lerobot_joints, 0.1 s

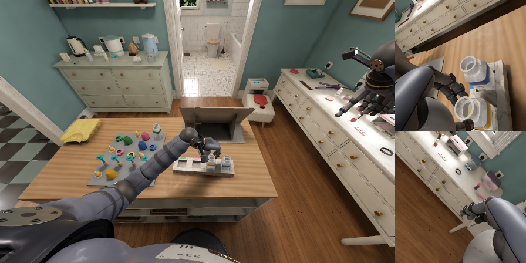R joints 102 56 -90 83 58 -100 85, 604 -453 405, 0 0 -100, 43 -90 0, 96, tips 15 -12 123, 21 106 124, 4 106 125, -13 107 122, -28 104 102. L joints 25 16 -37 102 38 -75 -12, 494 18 118, 0 -2 -100, -58 81 -1, 26, tips 15 -26 124, 24 -68 125, 6 -65 125, -10 -43 56, -22 -42 51. Torso joints 846. Base. Camera 128 16 706, 66 14 -74, 20 -98 0
{"right_j1.pos": 102.3, "right_j2.pos": 55.8, "right_j3.pos": -90.1, "right_j4.pos": 82.8, "right_j5.pos": 57.8, "right_j6.pos": -100.3, "right_j7.pos": 85.0, "right_grip.pos": 100, "right_thumb_x.pos": 15.0, "right_thumb_y.pos": -12.0, "right_thumb_z.pos": 123.1, "right_index_x.pos": 21.1, "right_index_y.pos": 105.7, "right_index_z.pos": 124.2, "right_middle_x.pos": 4.0, "right_middle_y.pos": 106.2, "right_middle_z.pos": 125.3, "right_ring_x.pos": -12.5, "right_ring_y.pos": 106.7, "right_ring_z.pos": 121.6, "right_little_x.pos": -28.2, "right_little_y.pos": 104.4, "right_little_z.pos": 102.2, "left_j1.pos": 25.1, "left_j2.pos": 16.0, "left_j3.pos": -36.7, "left_j4.pos": 102.3, "left_j5.pos": 37.8, "left_j6.pos": -75.1, "left_j7.pos": -11.8, "left_grip.pos": 27, "left_thumb_x.pos": 14.7, "left_thumb_y.pos": -25.8, "left_thumb_z.pos": 124.2, "left_index_x.pos": 24.3, "left_index_y.pos": -68.2, "left_index_z.pos": 125.2, "left_middle_x.pos": 5.9, "left_middle_y.pos": -64.7, "left_middle_z.pos": 124.6, "left_ring_x.pos": -9.8, "left_ring_y.pos": -42.8, "left_ring_z.pos": 56.0, "left_little_x.pos": -21.7, "left_little_y.pos": -41.6, "left_little_z.pos": 50.7, "t1.pos": 845.7, "forward.pos": 0.0, "left.pos": 0.0, "turn_left.pos": 0.0}

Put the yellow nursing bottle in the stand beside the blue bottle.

{"right_j1.pos": 102.4, "right_j2.pos": 55.7, "right_j3.pos": -90.1, "right_j4.pos": 82.8, "right_j5.pos": 57.8, "right_j6.pos": -100.4, "right_j7.pos": 85.0, "right_grip.pos": 100, "right_thumb_x.pos": 14.9, "right_thumb_y.pos": -11.9, "right_thumb_z.pos": 123.1, "right_index_x.pos": 21.1, "right_index_y.pos": 105.6, "right_index_z.pos": 124.3, "right_middle_x.pos": 3.9, "right_middle_y.pos": 106.2, "right_middle_z.pos": 125.3, "right_ring_x.pos": -12.6, "right_ring_y.pos": 106.7, "right_ring_z.pos": 121.6, "right_little_x.pos": -28.2, "right_little_y.pos": 104.3, "right_little_z.pos": 102.2, "left_j1.pos": 25.1, "left_j2.pos": 16.0, "left_j3.pos": -36.7, "left_j4.pos": 102.4, "left_j5.pos": 37.8, "left_j6.pos": -75.1, "left_j7.pos": -11.7, "left_grip.pos": 12, "left_thumb_x.pos": 15.2, "left_thumb_y.pos": -30.3, "left_thumb_z.pos": 123.2, "left_index_x.pos": 23.8, "left_index_y.pos": -65.2, "left_index_z.pos": 124.2, "left_middle_x.pos": 5.9, "left_middle_y.pos": -63.2, "left_middle_z.pos": 124.1, "left_ring_x.pos": -10.0, "left_ring_y.pos": -42.2, "left_ring_z.pos": 55.8, "left_little_x.pos": -21.3, "left_little_y.pos": -41.6, "left_little_z.pos": 50.6, "t1.pos": 845.7, "forward.pos": 0.0, "left.pos": 0.0, "turn_left.pos": 0.0}
